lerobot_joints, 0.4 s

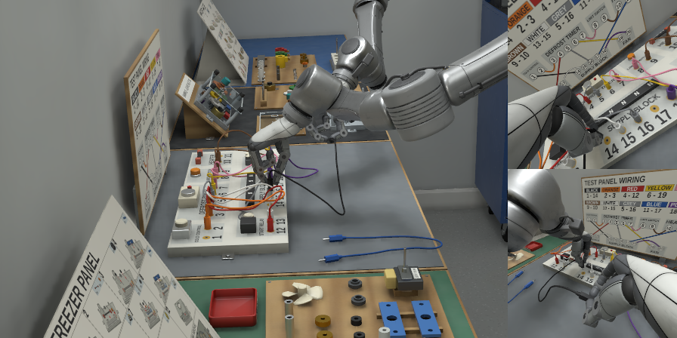R joints 72 59 -105 122 3 -30 133, 552 -47 125, -12 55 -83, 98 20 0, 0, tips 18 41 123, 19 62 124, 7 48 72, -11 45 64. L joints 63 37 -79 100 31 -73 86, 690 66 81, 0 1 -100, -100 0 0, 0, tips 17 -39 134, 17 -60 135, 7 -48 68, -11 -47 60. Torso joints 803. Base. Camera 664 1783 734, 3 -94 -34, -100 -2 -5
{"right_j1.pos": 72.1, "right_j2.pos": 59.1, "right_j3.pos": -105.4, "right_j4.pos": 121.6, "right_j5.pos": 3.2, "right_j6.pos": -30.1, "right_j7.pos": 132.5, "right_grip.pos": 0, "right_thumb_x.pos": 18.1, "right_thumb_y.pos": 41.3, "right_thumb_z.pos": 122.7, "right_index_x.pos": 18.7, "right_index_y.pos": 62.0, "right_index_z.pos": 123.6, "right_middle_x.pos": 7.2, "right_middle_y.pos": 47.8, "right_middle_z.pos": 72.4, "right_ring_x.pos": -10.6, "right_ring_y.pos": 45.2, "right_ring_z.pos": 64.4, "left_j1.pos": 62.8, "left_j2.pos": 37.4, "left_j3.pos": -79.0, "left_j4.pos": 100.3, "left_j5.pos": 31.3, "left_j6.pos": -72.6, "left_j7.pos": 85.6, "left_grip.pos": 0, "left_thumb_x.pos": 16.7, "left_thumb_y.pos": -39.2, "left_thumb_z.pos": 133.7, "left_index_x.pos": 17.5, "left_index_y.pos": -60.5, "left_index_z.pos": 135.3, "left_middle_x.pos": 7.0, "left_middle_y.pos": -48.5, "left_middle_z.pos": 67.9, "left_ring_x.pos": -10.7, "left_ring_y.pos": -47.0, "left_ring_z.pos": 60.2, "t1.pos": 803.2, "forward.pos": 0.0, "left.pos": 0.0, "turn_left.pos": 0.0}

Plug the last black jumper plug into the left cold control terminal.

{"right_j1.pos": 71.4, "right_j2.pos": 59.2, "right_j3.pos": -104.9, "right_j4.pos": 121.2, "right_j5.pos": 3.0, "right_j6.pos": -29.4, "right_j7.pos": 132.7, "right_grip.pos": 0, "right_thumb_x.pos": 20.1, "right_thumb_y.pos": 60.4, "right_thumb_z.pos": 113.8, "right_index_x.pos": 22.8, "right_index_y.pos": 44.0, "right_index_z.pos": 113.5, "right_middle_x.pos": 7.2, "right_middle_y.pos": 47.6, "right_middle_z.pos": 70.9, "right_ring_x.pos": -10.6, "right_ring_y.pos": 45.0, "right_ring_z.pos": 63.4, "left_j1.pos": 62.6, "left_j2.pos": 37.3, "left_j3.pos": -79.0, "left_j4.pos": 100.1, "left_j5.pos": 30.9, "left_j6.pos": -72.5, "left_j7.pos": 85.7, "left_grip.pos": 0, "left_thumb_x.pos": 20.7, "left_thumb_y.pos": -74.2, "left_thumb_z.pos": 116.7, "left_index_x.pos": 24.8, "left_index_y.pos": -25.6, "left_index_z.pos": 115.3, "left_middle_x.pos": 6.9, "left_middle_y.pos": -48.1, "left_middle_z.pos": 67.8, "left_ring_x.pos": -10.6, "left_ring_y.pos": -47.0, "left_ring_z.pos": 60.2, "t1.pos": 803.3, "forward.pos": 0.0, "left.pos": 0.0, "turn_left.pos": 0.0}
